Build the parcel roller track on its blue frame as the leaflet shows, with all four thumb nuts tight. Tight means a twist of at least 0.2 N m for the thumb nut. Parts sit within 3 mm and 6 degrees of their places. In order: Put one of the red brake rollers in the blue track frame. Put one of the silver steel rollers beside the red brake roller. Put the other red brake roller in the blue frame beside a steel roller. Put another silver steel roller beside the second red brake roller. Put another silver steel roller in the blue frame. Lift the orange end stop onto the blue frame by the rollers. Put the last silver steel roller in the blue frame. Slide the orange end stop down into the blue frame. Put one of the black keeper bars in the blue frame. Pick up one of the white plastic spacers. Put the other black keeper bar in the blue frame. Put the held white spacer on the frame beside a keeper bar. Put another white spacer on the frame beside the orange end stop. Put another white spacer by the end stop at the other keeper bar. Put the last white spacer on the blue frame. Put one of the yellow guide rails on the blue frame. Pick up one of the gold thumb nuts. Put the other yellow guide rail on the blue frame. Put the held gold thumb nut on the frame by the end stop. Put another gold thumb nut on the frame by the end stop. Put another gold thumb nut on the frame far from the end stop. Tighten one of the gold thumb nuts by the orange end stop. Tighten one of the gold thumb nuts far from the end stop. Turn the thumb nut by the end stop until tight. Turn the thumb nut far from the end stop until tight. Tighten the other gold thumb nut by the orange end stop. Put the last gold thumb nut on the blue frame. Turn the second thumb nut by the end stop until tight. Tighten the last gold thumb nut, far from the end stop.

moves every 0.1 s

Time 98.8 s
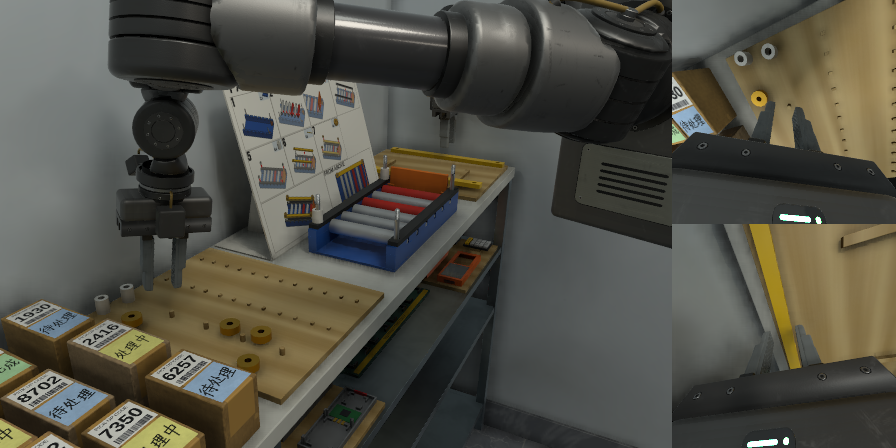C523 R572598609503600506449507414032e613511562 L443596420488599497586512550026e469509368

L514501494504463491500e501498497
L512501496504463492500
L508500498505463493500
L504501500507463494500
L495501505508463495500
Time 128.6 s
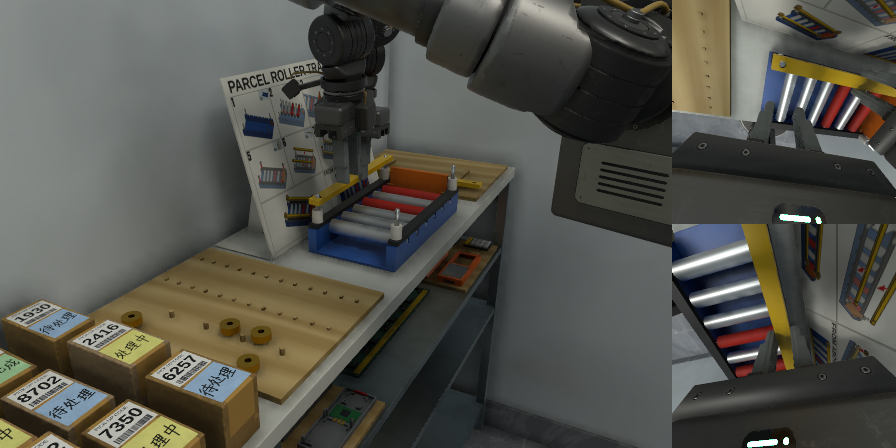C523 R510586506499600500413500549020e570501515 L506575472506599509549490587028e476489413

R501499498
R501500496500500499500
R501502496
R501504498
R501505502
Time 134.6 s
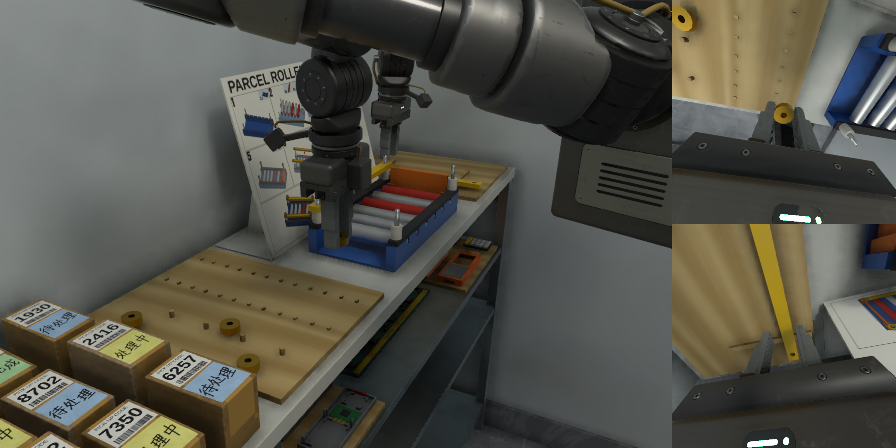C523 R531595573496600502451500413033e589510545 L503585437502600504549495587026e470497383

L546475549502500498500e512470564
L548475545503500498500e517471560
L548477538503500498500e520473553
L545478531
L536483523502500498500
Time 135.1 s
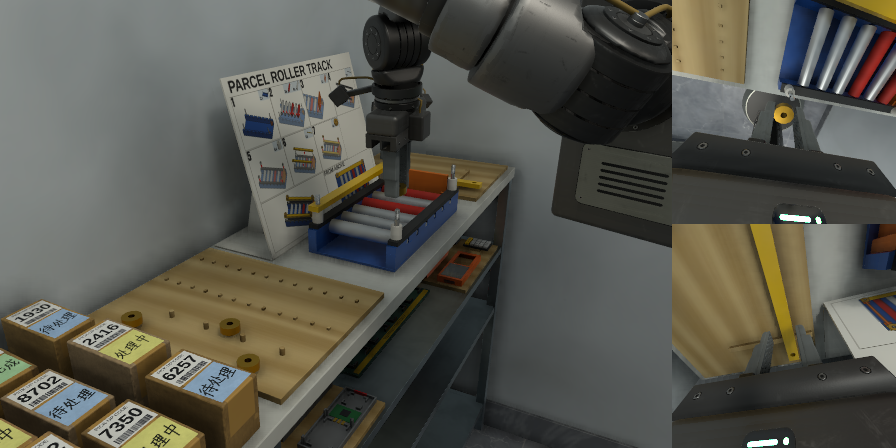C523 R531595573496600502451500413033e589510545 L525574456504600508549491587026e478483411

L525488516
L513494509
hold
hold
hold
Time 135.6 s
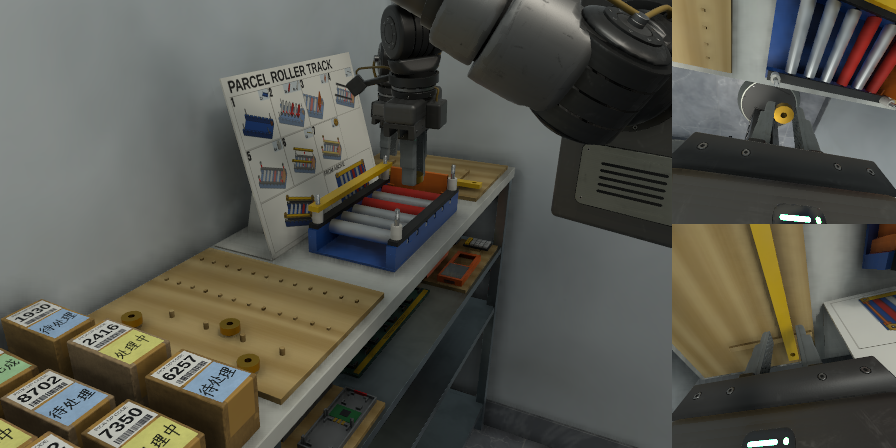C523 R531595573496600502451500413033e589510545 L530572459506599509548489587026e482480417

hold
R507499497
R515498492499500499500
R527498485499500498500
R535498480499500497500
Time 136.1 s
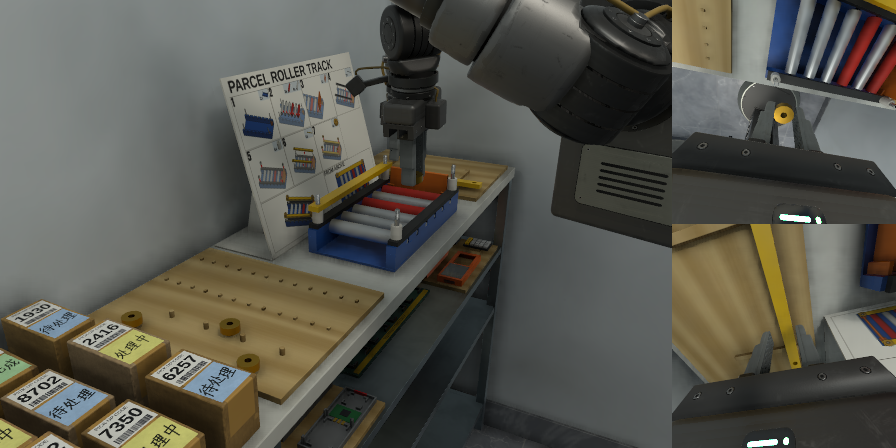C523 R538595570498600502451500413033e595507549 L530572459506599509548489587026e482480417

R532498481499500498500
R523500486498500498500
R512500492
hold
R500500499
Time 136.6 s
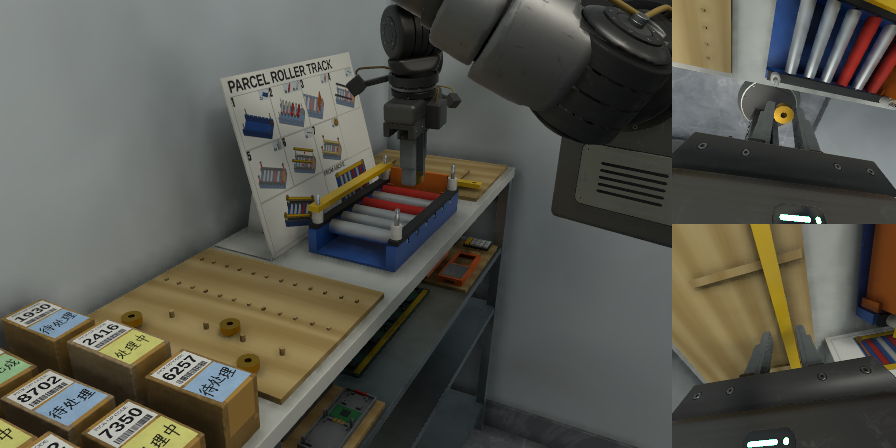C523 R546595565500600500451500413033e604504555 L530572459506599509548490587026e482480417

hold
hold
hold
R500509500
R500517500
R500523499
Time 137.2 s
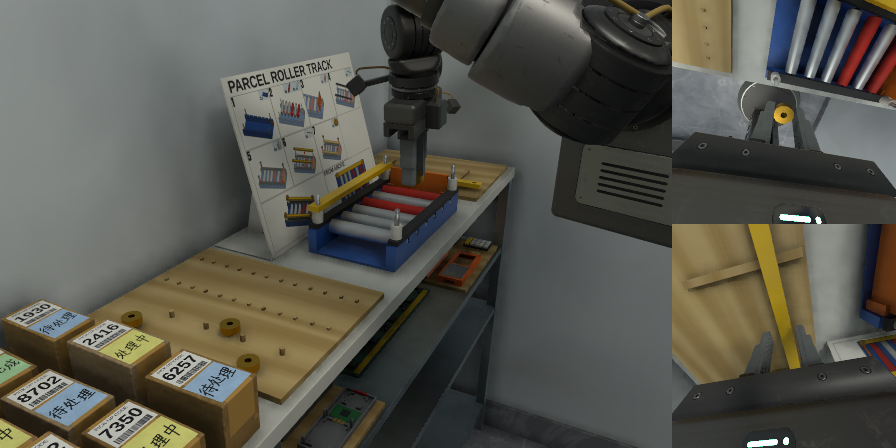C523 R546599565500600500451500413033e603506556 L530572459506599509548490587026e482480417

R500522499
R500516499
R500508499500500500477
R500502500
hold
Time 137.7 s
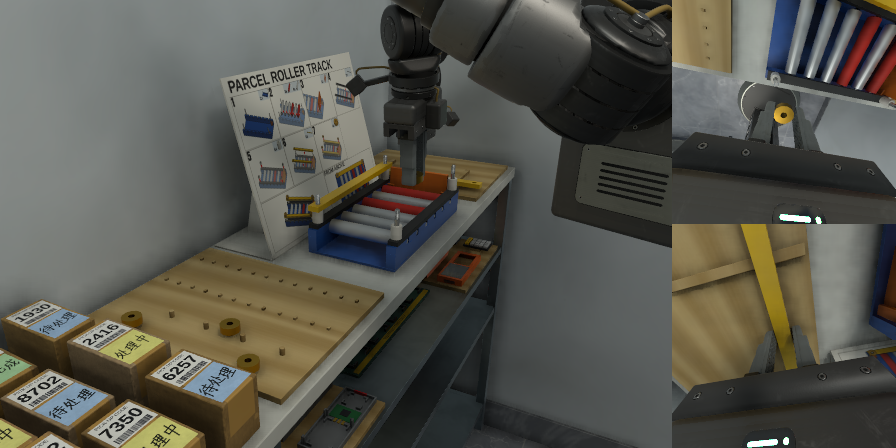C523 R546604564500600500451500413020e602511556 L530572459506599509548490587026e482480417

R501500500
hold
hold
R501499500
R501491499
R501479498501503501500
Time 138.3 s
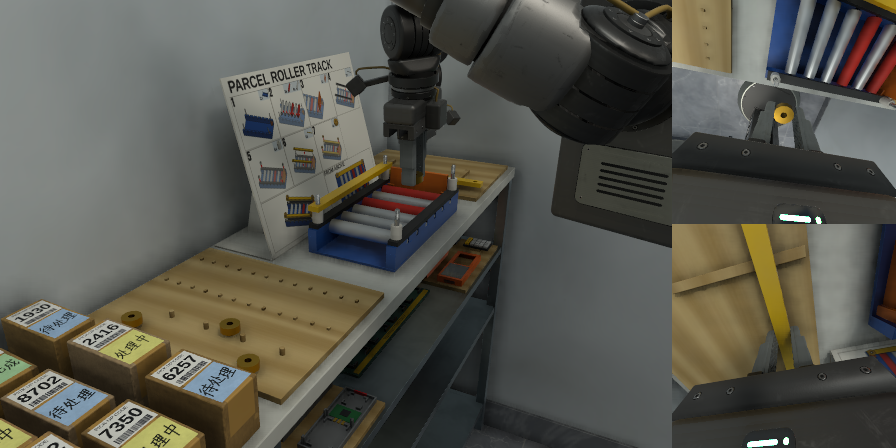C523 R547603564500600500451500413019e603510556 L530572459506599509548490587026e482480417

R500462492501513501500
R500451483500523500500e506467496
R499452468499526500500e503463492
R499461456500526499500e499465488
R498475449500530499500e495475488
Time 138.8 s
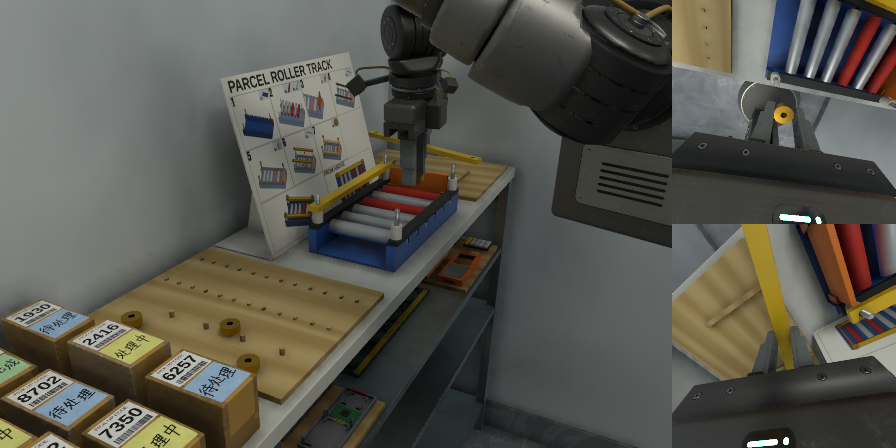C523 R546583551500600501422500437019e605496554 L530572459506599509548490587026e482480417

R497485446499535500500e491482487
R496493440499538500500e486488485
R494496432499538500500e479495482
R493498428499538500500e474493476
R493500428499538500500e472496474
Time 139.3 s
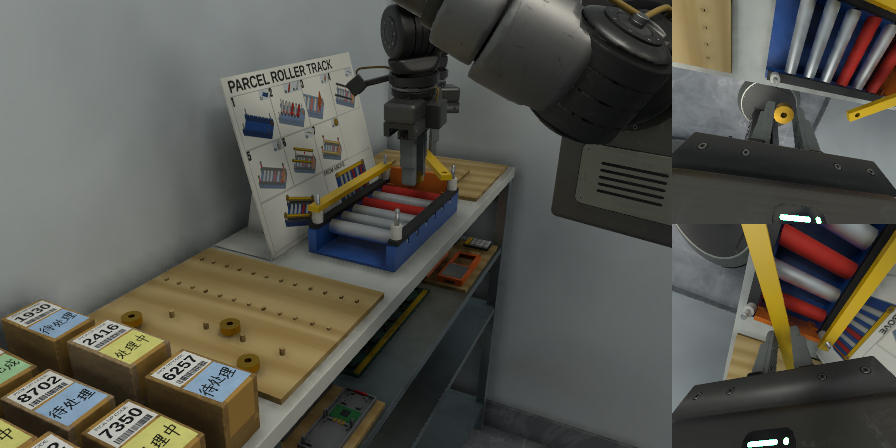C523 R544580521500600500400500496019e598490546 L530572459506599509548490587026e482480417

R495500433500539499500e471500473
R495499436499538500500e472499471
R495500440499531500500e473495467
R494501444499521500500e475496467
R495504459500513500500
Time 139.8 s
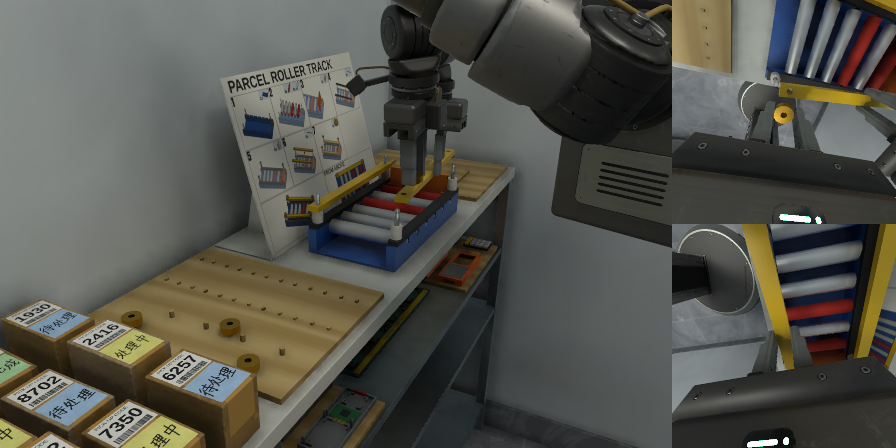C523 R541581491500600500410500544019e585489531 L530572459506599509548490587026e482480417

R496506476500508500500
R499505492
R500503498
hold
hold
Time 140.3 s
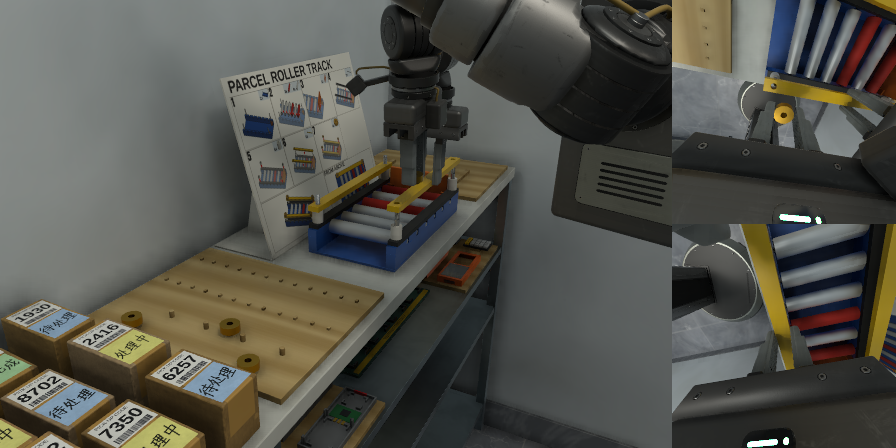C523 R541582488500600500413500549019e581490528 L530572459506599509548490587026e482480417

hold
R501498502
R503497504500501501500
R502498504
R501501502
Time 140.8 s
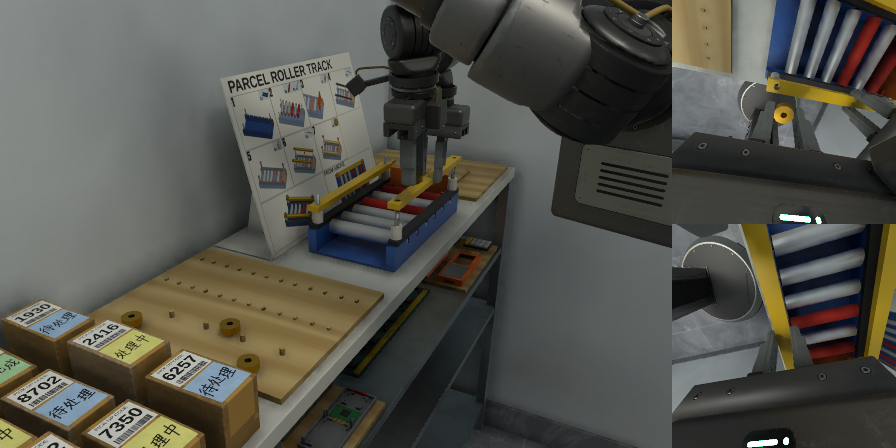C523 R541582489499600500413499550019e582490529 L530572459506599509548490587026e482480417

R500503500
R500504500
R500507501
R501510501
R501508501
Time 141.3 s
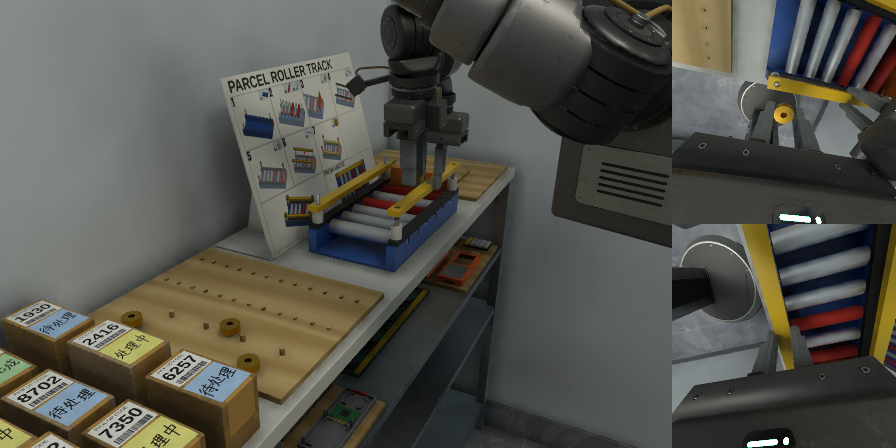C523 R541585489499600500413499550019e581492529 L530572459506599509548490587026e482480417

hold
R500500501
hold
hold
R499501499500500499500
R497502498
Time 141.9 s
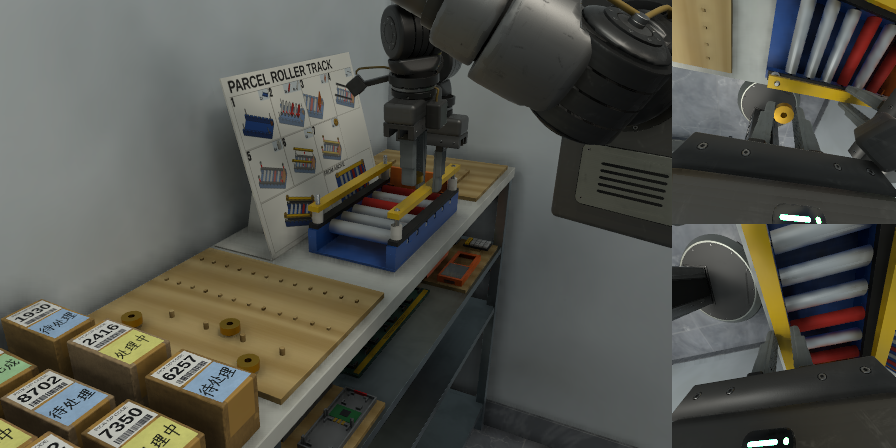C523 R541586489500600500413500549019e581493529 L530572459506599509548490587026e482480417

R497503497
R499504499
R502504500
R504503500
R504505499
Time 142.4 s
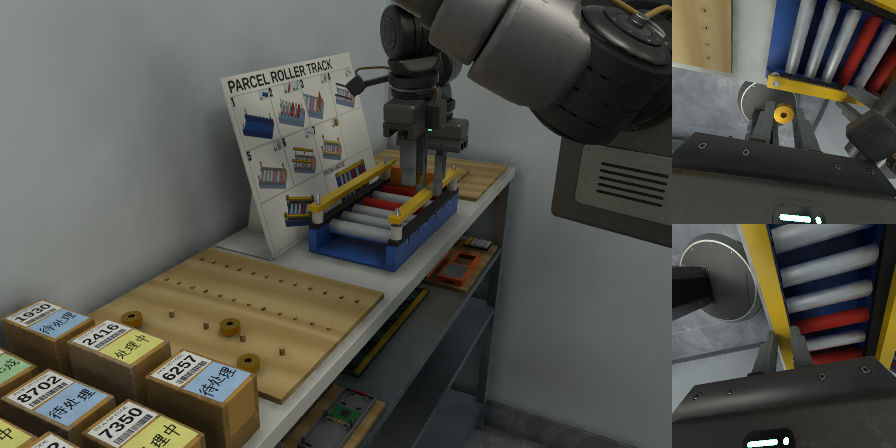C523 R541588488500600500413500549019e580494529 L530572459506599509548489587026e482480417

R502505498
hold
hold
L501499499
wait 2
R501501498
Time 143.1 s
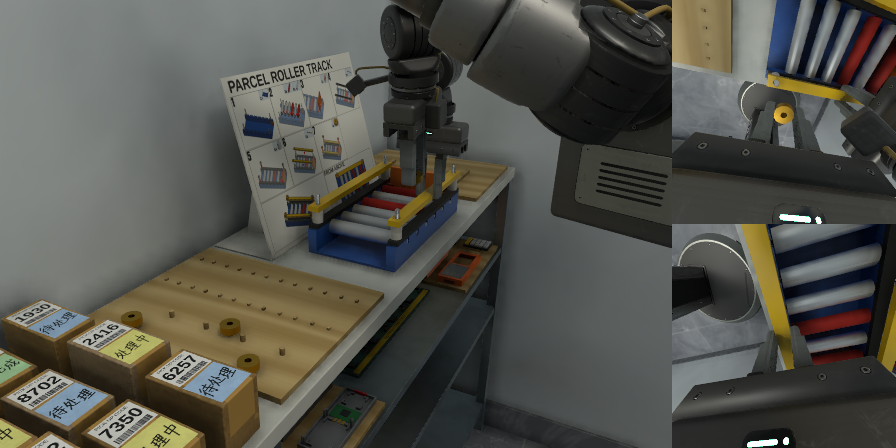C523 R541589488500600500413500549019e580495529 L530572459506599509548490587026e482480417

hold
R501502498
R501501499499500500514
R501501499499500500511
hold
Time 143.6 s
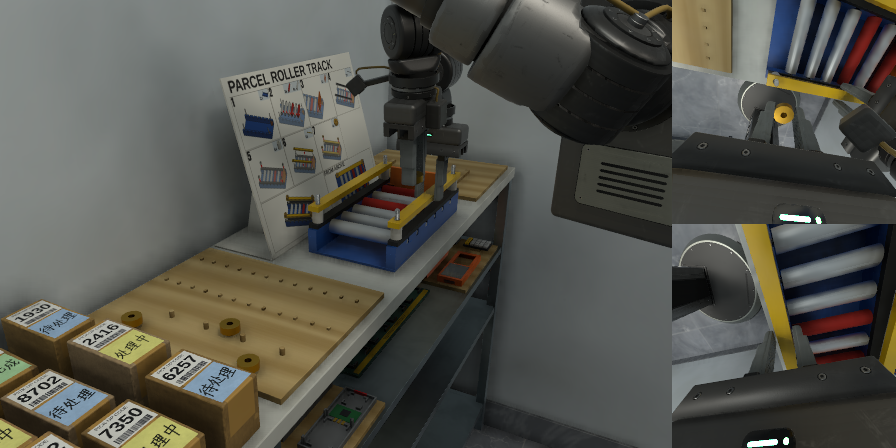C523 R541590488500600500413500549030e580496529 L530572459506599509548490587026e482480417

R501500499
R501499500
R501491500
R501483501500497500508
R504482511500485500500
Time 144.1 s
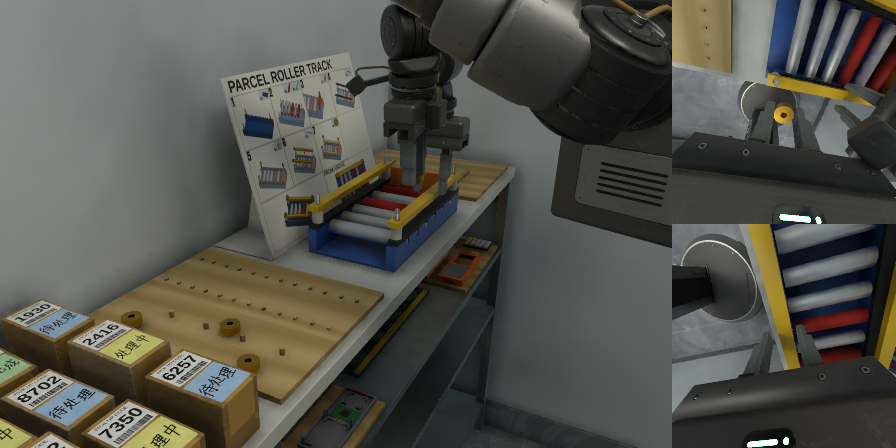C523 R542586488500600499412500547039e581494529 L530572459506599509548490587026e482480417

R508488522500471500500e516483511
R509493530500462500500
R509495532500460500500
R509495531500460500500
R511496529500460500500
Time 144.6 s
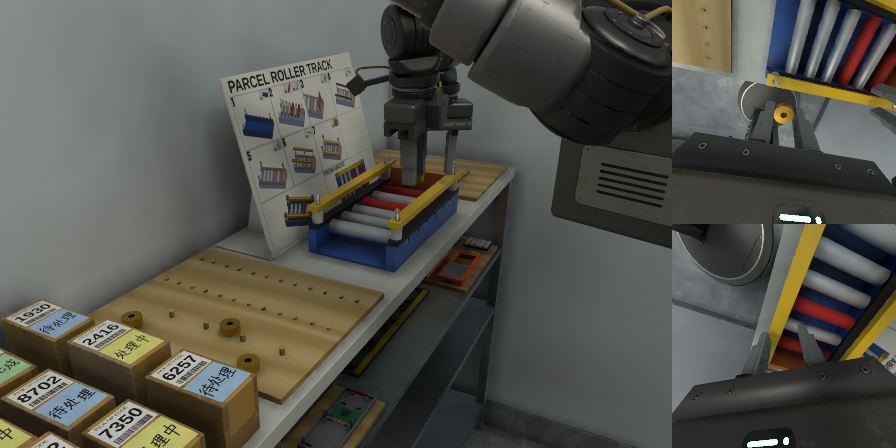C523 R546582502500600499401500486038e589487536 L530572459506599509548490587026e482480417

R511496527500459500500
R511496527500460500500e518487510
R511495528500462500500
R511494531501463500500 L501500501
R512493535501462500500 L504500508500502501500
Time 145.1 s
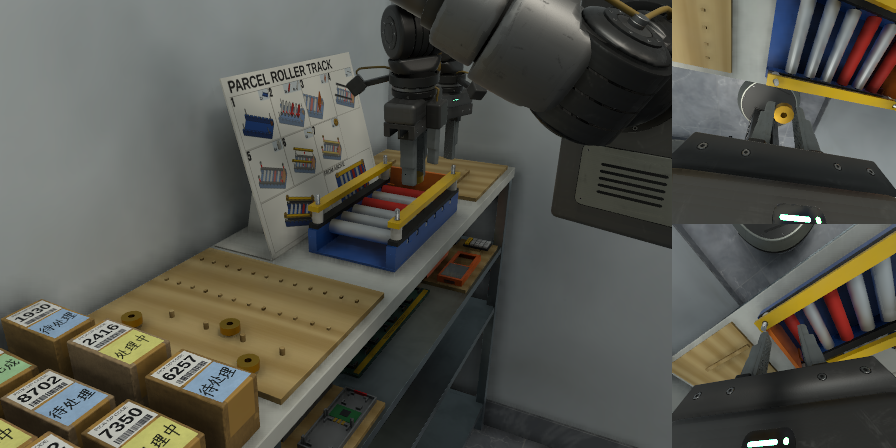C523 R551580516500600500429500429038e598482542 L530572459506599509549489587026e482480417

R514493539500461500500 L509501517499505501500
R514493539500460500500 L515502531498510501500
R513495537500460500500 L520503542498513501500
R513495535500460500500e520489507 L523505551499514502500e529502551
R513495535500460500500e521491508 L524508554499514502500e534503553
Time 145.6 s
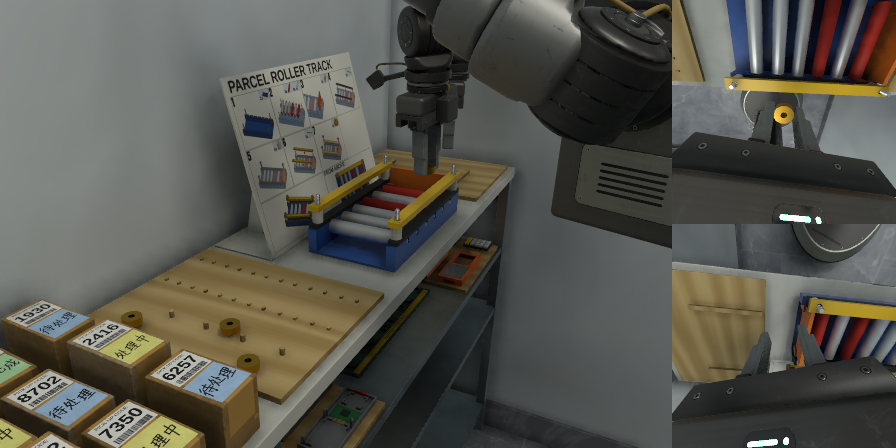C523 R558578534500600500488500401038e610478548 L538573477505600505564493577026e490481434

R515493538500460500500e524498513 L526508557499515502500e538505552
R516494539500461500500e525506518 L528508557499515502500e541507549
R514495536500462500500e522508516 L528507558499515502500e546507547
R511495531500462500500e518507513 L528507559499515502500e550506544
R509496527500462500500e514506510 L526507554499515502500
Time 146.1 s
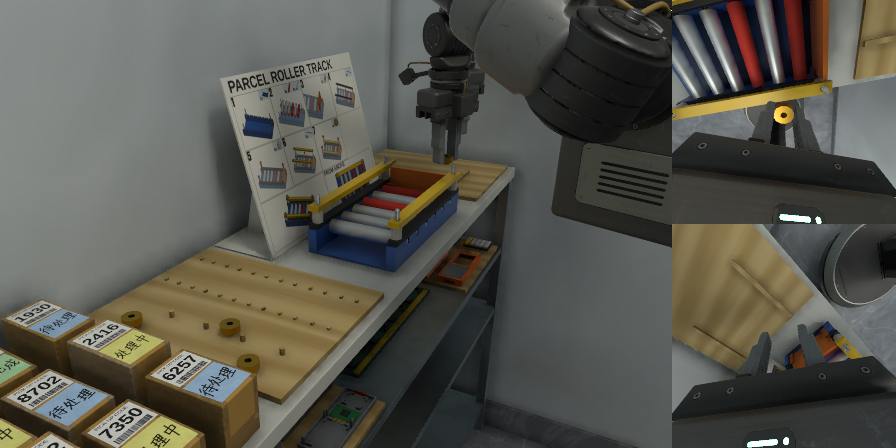C523 R564575551500600500551500414038e620479554 L552577505502600500581498558026e511484458

R509496527500460500500e514506509 L523507547500515502500
R509496529501459500500e513506508 L515508533500511502500
R510496530501459500500e513507508 L507509520
R511496530500459500500e512506508 L502506508500502501500
R511497529500460500500
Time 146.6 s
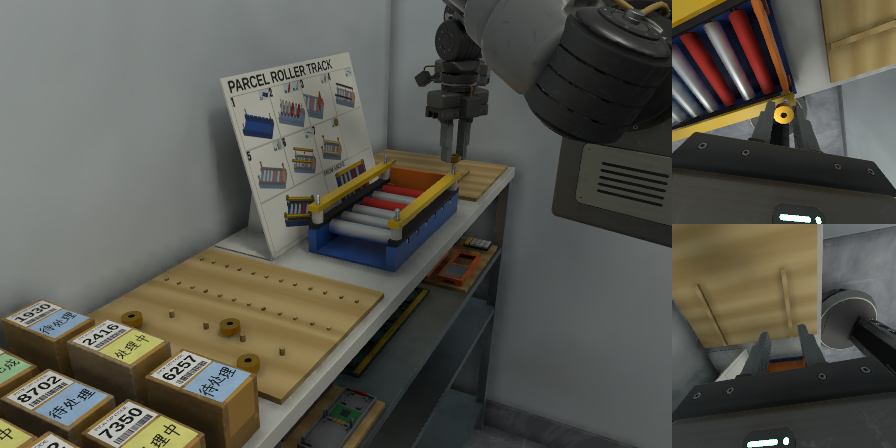C523 R569573565500600499593500464038e627482559 L557581517500600499588500548026e526487468

R510497526500465500500 L499500500
R508497522501471500500
R504498513501483500500
hold
R500500501500499500500
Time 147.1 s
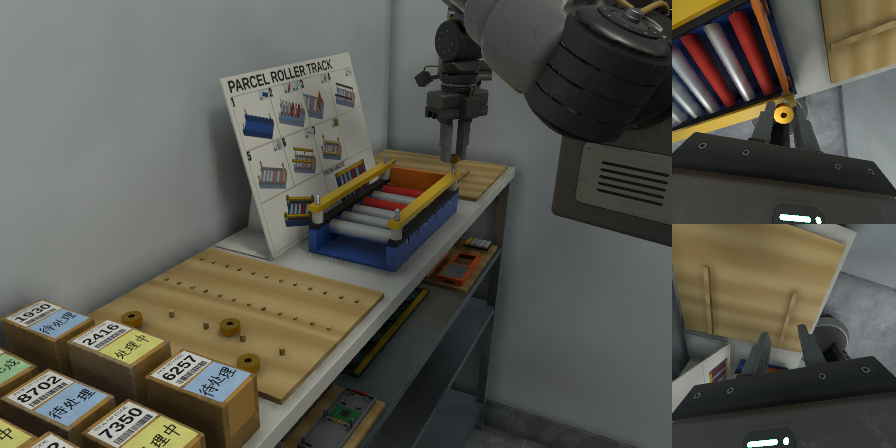C523 R571572573500600500600500497038e629481559 L557581517500600500588500548026e526487468

R500499500
hold
L501501501
L502503502
L502505503501500499500
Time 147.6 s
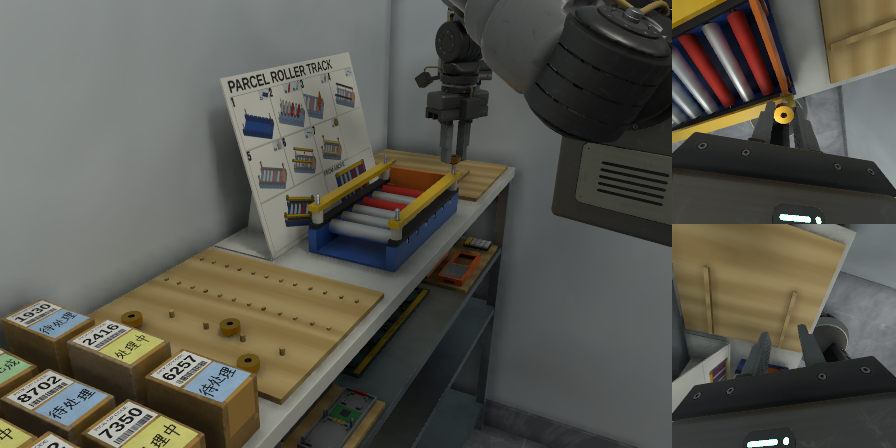C523 R571572573500600500600500497038e629481559 L557582517500600500588500547026e526488469

L502504501
L501502500
L501501501
R500500499
L500501500
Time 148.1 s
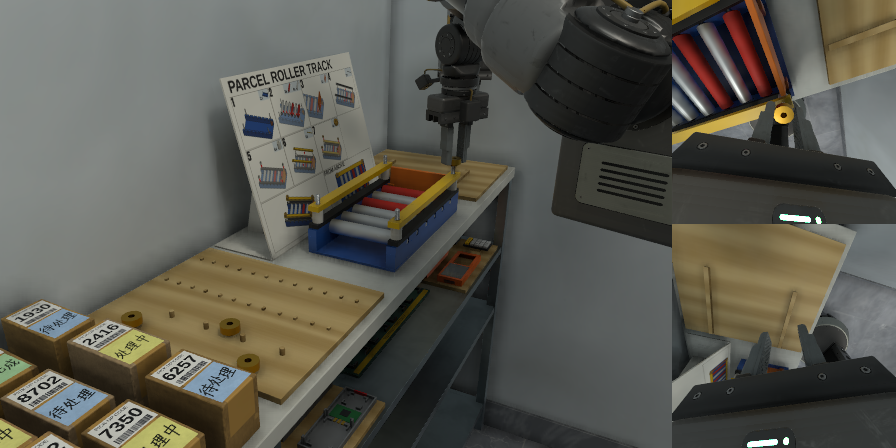C523 R571572573500600500600500497038e629481559 L558583518500600500588500548026e526489469

L500502500500500500500
L500505500
L501506500
hold
hold
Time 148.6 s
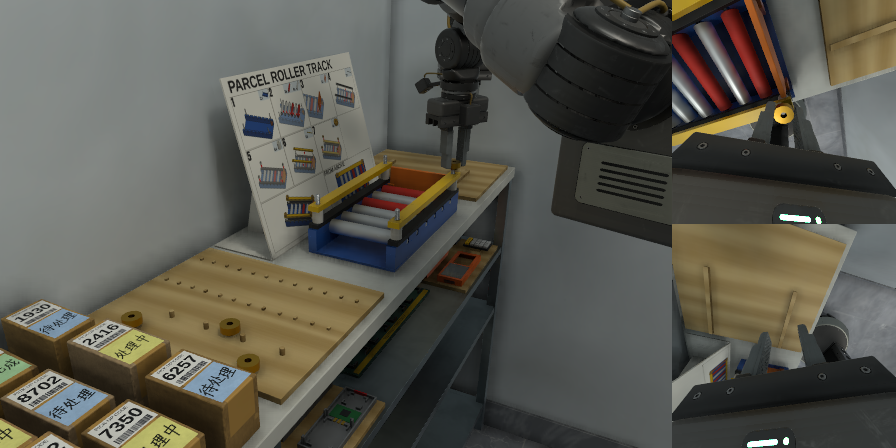C523 R571572573500600500600500497038e629481559 L557584518500600500588500548026e526490470

hold
L501501500
L501503500
L501504500
L501503500500500500514
L501501500500500500510
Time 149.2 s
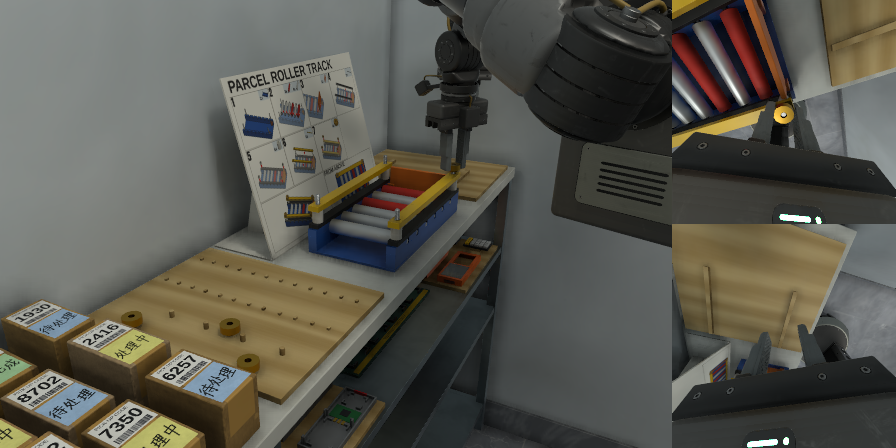C523 R571572573500600500600500497038e629481559 L557585518500600500588500548026e526491470

hold
hold
L500499500
L500491500
L498482497
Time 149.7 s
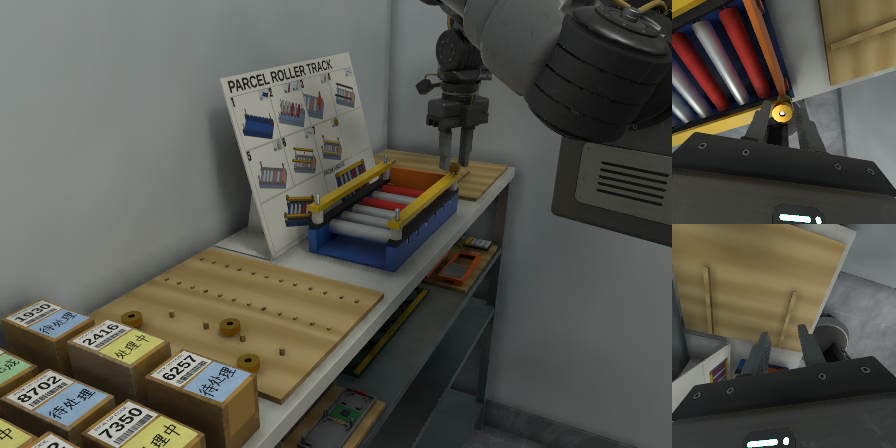C523 R571572573500600500600500497038e629481559 L558584518500600500588500548036e526490470

L487478484
L474482468500500500505
L463488456
L458493450
L457497448e453490458
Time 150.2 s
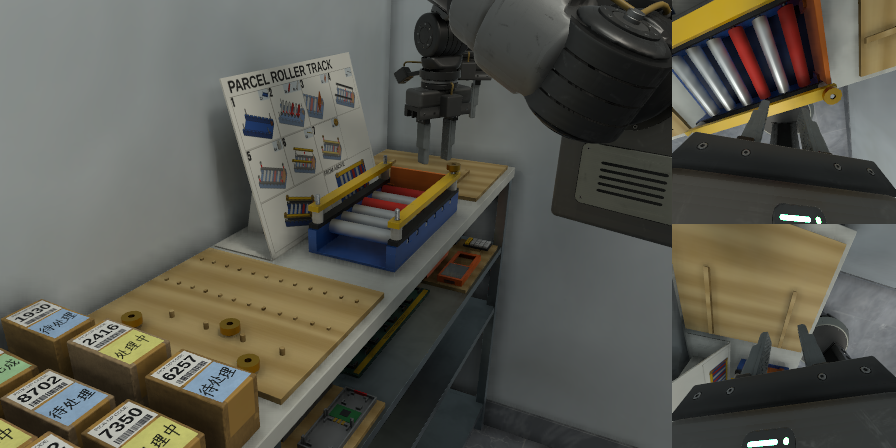C523 R571572573500600500600500497038e629481559 L543577501500600501588499548041e511483458

L457498448499500500497
L458499449
L457499450
L455502449
L454504450e465501446
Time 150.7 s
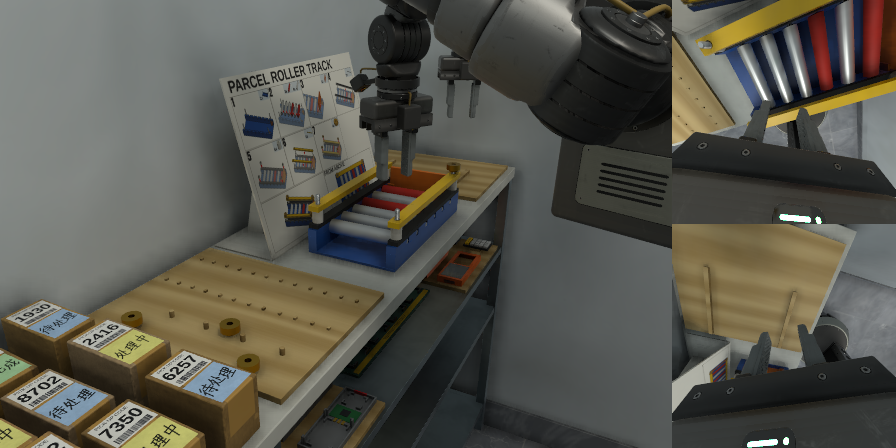C523 R571572573500600500600500497038e629481559 L522577476500600500588500548038e490481434

L453507449e468503443
L455508449e471506442
L456511448e473512440
L456514448e476515438
L457516449e481518438
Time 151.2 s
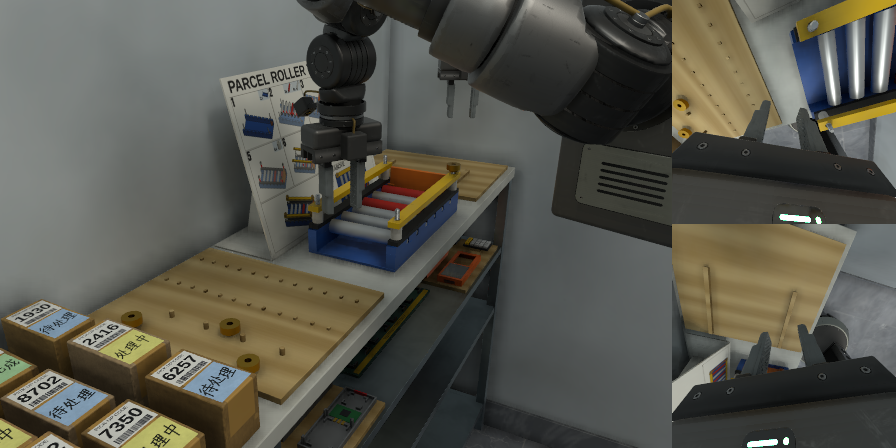C523 R571572573500600500600500497038e629481559 L501583451500600500588499548038e476486405

L457515451e486519440
L458516450e490521439
L457518449e494522438
L457520448
L458519450
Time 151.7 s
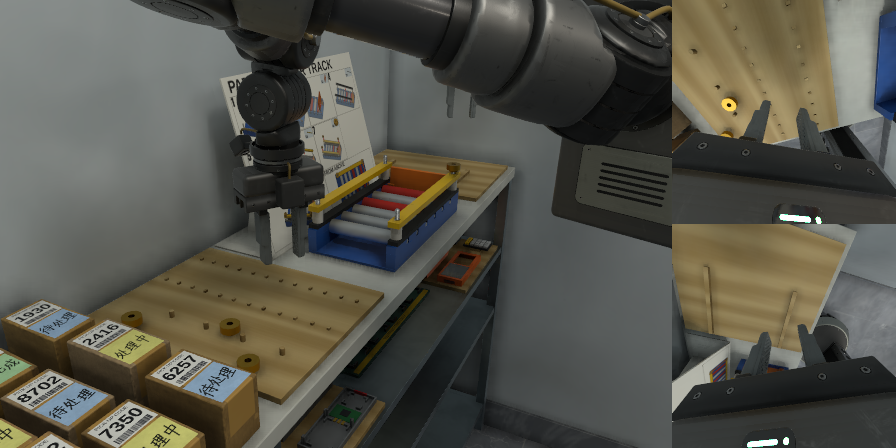C523 R571572573500600500600500497038e629481559 L480591427501600500588499548038e471496374

L460517452
L465513456
L473508465
L482504477
L491502489
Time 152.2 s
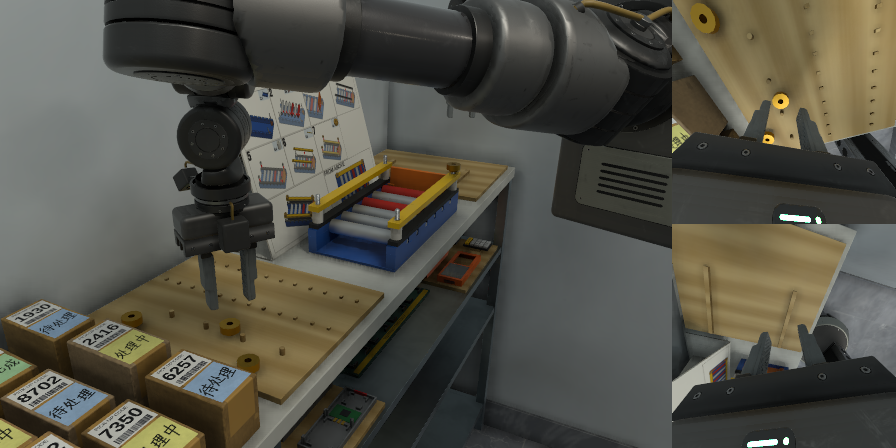C523 R571572572500600500600500497038e629481559 L466596409501600500588499548038e474506354

hold
hold
hold
hold
hold
L500509499
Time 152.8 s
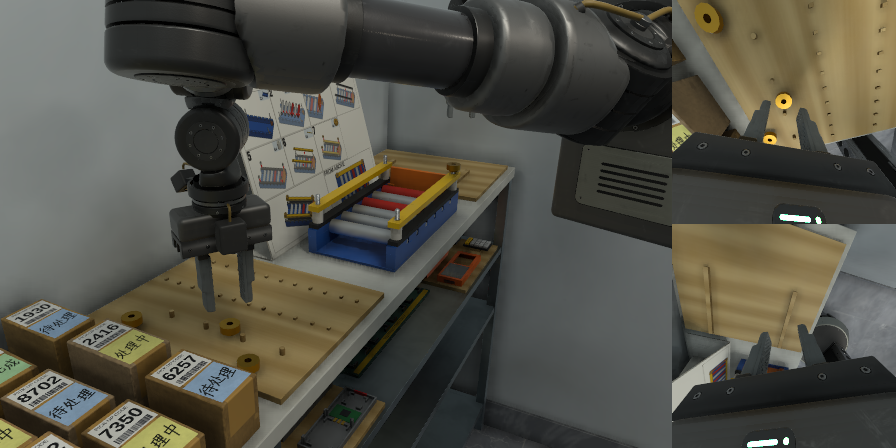C523 R571572573500600500600500497038e629481559 L466596409500600500588500548038e474507353

L499518498
L499524498
L499523499e497515501
L500516500e498515500
L500508500500501500475e499511499
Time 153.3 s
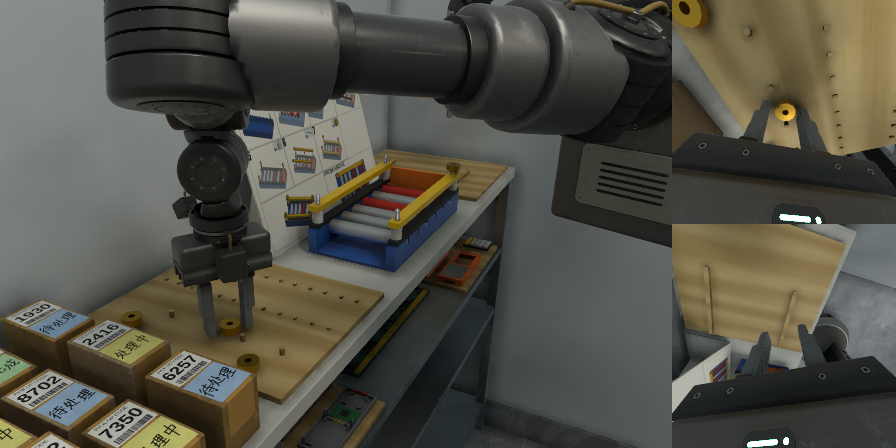C523 R571572573500600500600500497038e629481559 L466606408500600500588500548038e473512354

hold
hold
hold
L500498500
L501491500
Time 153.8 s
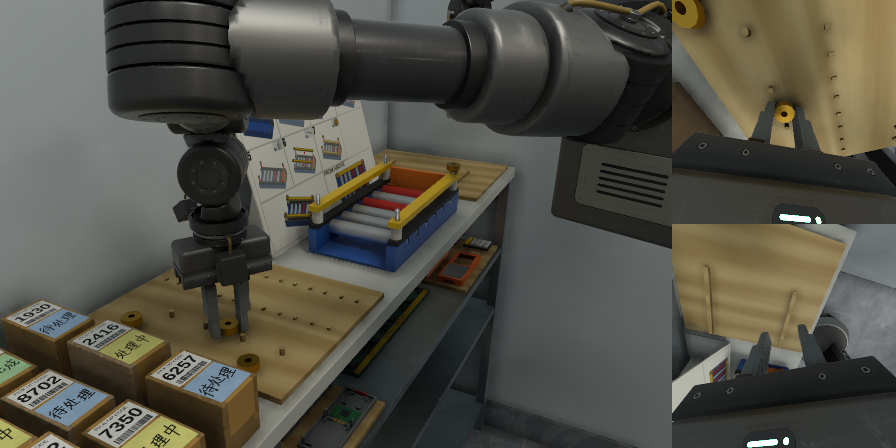C523 R571572573500600500600500497038e629481559 L466606408500600500588500547026e473513354

L503483504500502500500
L511479518500509500500
L520480533500517500500
L528482547500525500500
L533485554500530500500e490478557
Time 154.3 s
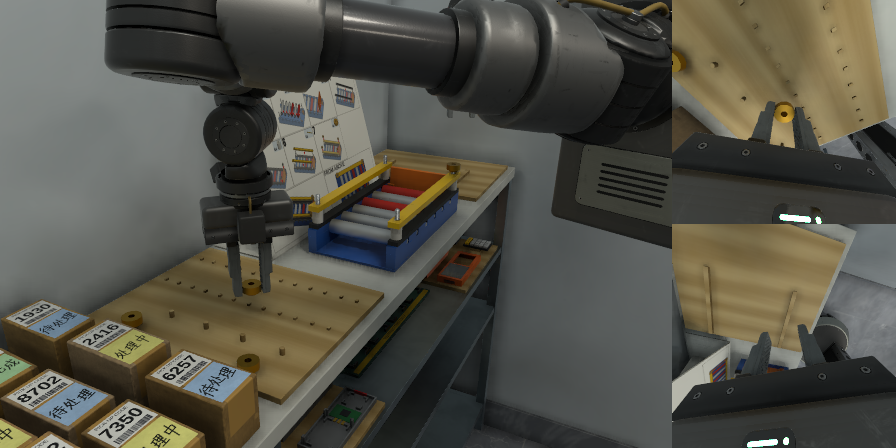C523 R571572573500600500600500497038e629481559 L474597422500600500597500524026e471508363

L534486557500531500500e493477563
L534485558500531500500e497478566
L534486557500529499500e501483564
L534487557500528499500e505485564
L533487557500527499500e510485563
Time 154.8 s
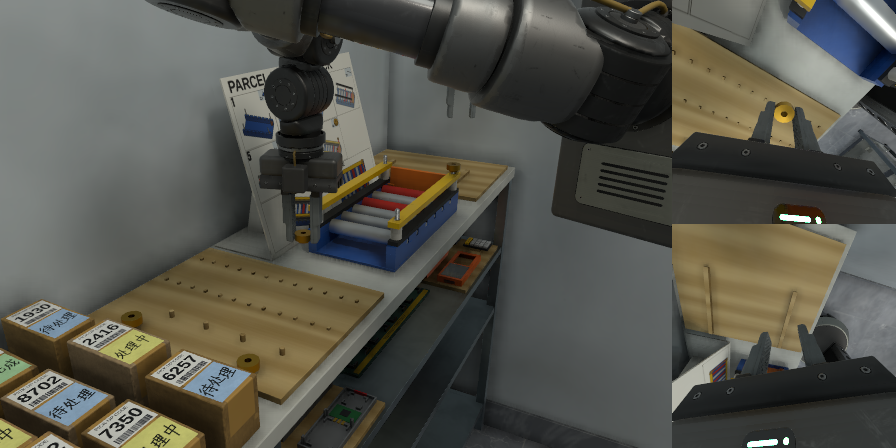C523 R571572573500600500600500497038e629481559 L490591449500600499597500474026e470498394

L533485560501527500500e515484563
L531484561501527500500e520484562
L529484561501528500500e524485559
L527484562500528500500
L527486562500527500500
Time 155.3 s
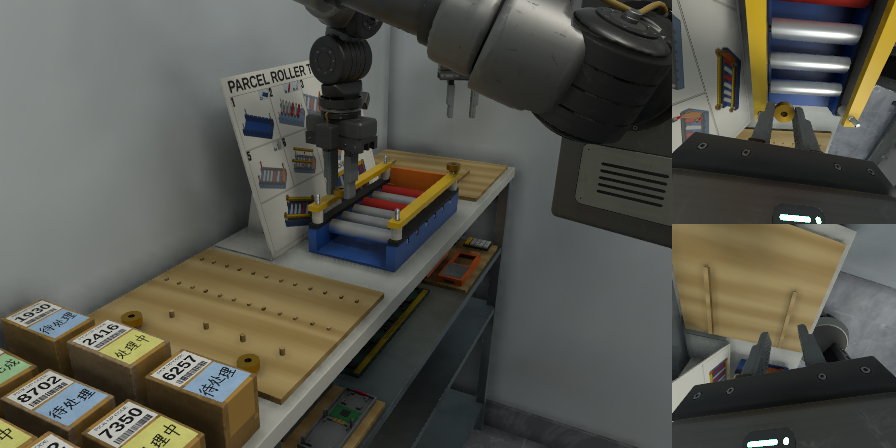C523 R571572573500600500600500497038e629481559 L504583479500600499575500434026e480491424

L526488563500524500500
L525491563501522500500
L524493564501524500500
L524496564501528500500
L523497564501531500500
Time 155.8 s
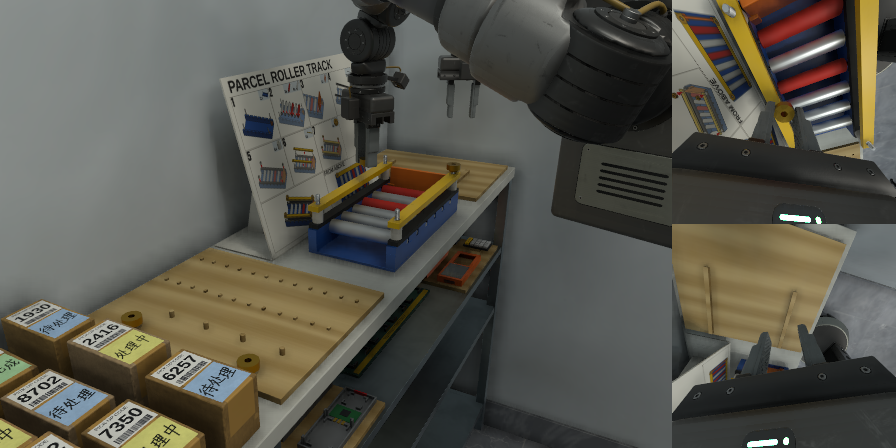C523 R571572573500600500600500497038e629481559 L516580510500600499541499409026e499489451

L523498564501532500500
L523500561501531501500
L522502554501527501500
L515505538501518501500
L507507521501510500500
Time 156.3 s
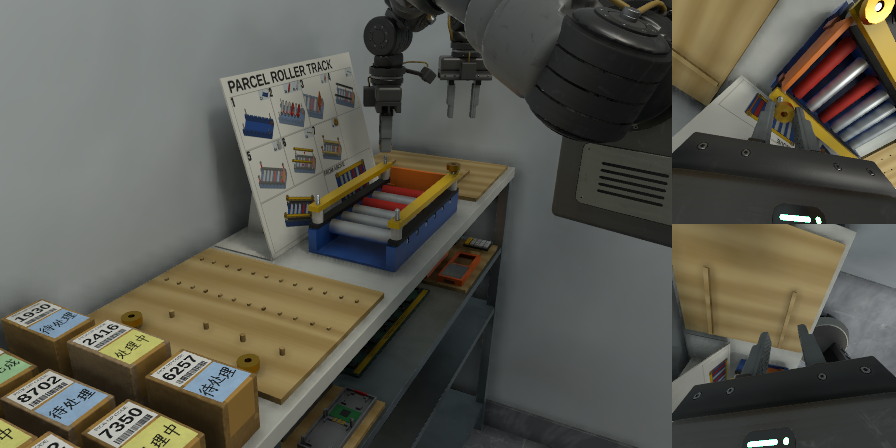C523 R572572573499600500600500497038e629481559 L526581535500600500499500400026e526494471

L501506508
L499502502500501500500
L499500500
hold
hold
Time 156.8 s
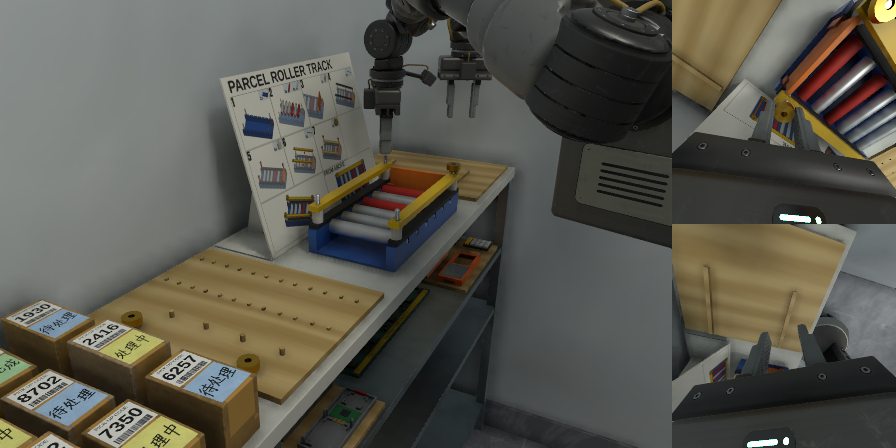C523 R571572573500600500600500497038e629481559 L526582536500600500497500400026e529497473

L500501498
L500502496
L500502497
L499502498
L500502499
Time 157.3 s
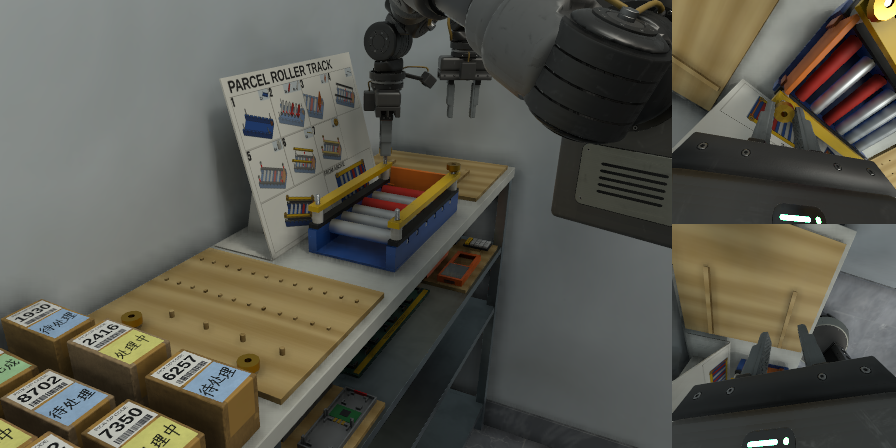C523 R571572573500600500600500497038e629481559 L526583535500600500497500400026e528496472

L501502499
L501501500
L501500501
L500503501
L500505500
